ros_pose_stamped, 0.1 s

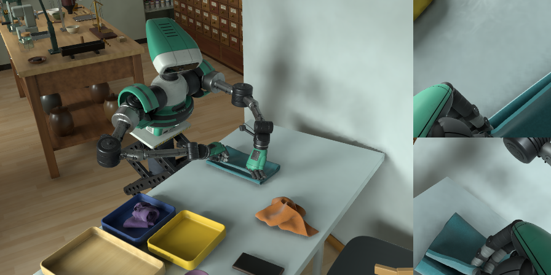R 405 -51 45, 1 43 -90, 4 90 43, 0, tips 16 45 122, 22 58 126, 4 55 124, -13 52 122, -28 53 110. L 612 -51 44, 1 41 -91, 4 91 41, 0, tips 15 -41 125, 21 -51 126, 3 -50 126, -13 -47 122, -27 -49 110. Base. Camera 1496 -1370 1075, -58 66 -47, 77 63 -6
right_pose: {position: {x: 0.4053, y: -0.0513, z: 0.0453}, orientation: {x: -0.018, y: -0.976, z: -0.218, w: 0.000}}
right_gripper: {position: 0.0000}
right_thumb: {thumb_x: 0.0160, thumb_y: 0.0450, thumb_z: 0.1216}
right_index: {index_x: 0.0221, index_y: 0.0575, index_z: 0.1257}
right_middle: {middle_x: 0.0043, middle_y: 0.0549, middle_z: 0.1236}
right_ring: {ring_x: -0.0128, ring_y: 0.0519, ring_z: 0.1222}
right_little: {little_x: -0.0277, little_y: 0.0535, little_z: 0.1097}
left_pose: {position: {x: 0.6124, y: -0.0511, z: 0.0436}, orientation: {x: 0.020, y: 0.978, z: 0.209, w: 0.003}}
left_gripper: {position: 0.0000}
left_thumb: {thumb_x: 0.0151, thumb_y: -0.0409, thumb_z: 0.1253}
left_index: {index_x: 0.0209, index_y: -0.0510, index_z: 0.1258}
left_middle: {middle_x: 0.0033, middle_y: -0.0504, middle_z: 0.1261}
left_ring: {ring_x: -0.0127, ring_y: -0.0472, ring_z: 0.1220}
left_little: {little_x: -0.0272, little_y: -0.0493, little_z: 0.1096}
base: {forward: 0.0000, left: 0.0000, turn_left: 0.000}

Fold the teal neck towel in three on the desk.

right_pose: {position: {x: 0.4049, y: -0.0522, z: 0.0455}, orientation: {x: -0.018, y: -0.976, z: -0.218, w: 0.000}}
right_thumb: {thumb_x: 0.0183, thumb_y: 0.0618, thumb_z: 0.1135}
right_index: {index_x: 0.0206, index_y: 0.0435, index_z: 0.1204}
right_middle: {middle_x: 0.0048, middle_y: 0.0519, middle_z: 0.1225}
right_ring: {ring_x: -0.0126, ring_y: 0.0512, ring_z: 0.1219}
right_little: {little_x: -0.0278, little_y: 0.0534, little_z: 0.1097}
left_pose: {position: {x: 0.6130, y: -0.0517, z: 0.0434}, orientation: {x: 0.020, y: 0.978, z: 0.209, w: 0.003}}
left_thumb: {thumb_x: 0.0182, thumb_y: -0.0699, thumb_z: 0.1123}
left_index: {index_x: 0.0195, index_y: -0.0336, index_z: 0.1182}
left_middle: {middle_x: 0.0045, middle_y: -0.0420, middle_z: 0.1218}
left_ring: {ring_x: -0.0127, ring_y: -0.0471, ring_z: 0.1220}
left_little: {little_x: -0.0277, little_y: -0.0498, little_z: 0.1092}
base: {forward: -0.0001, left: 0.0001, turn_left: 0.000}
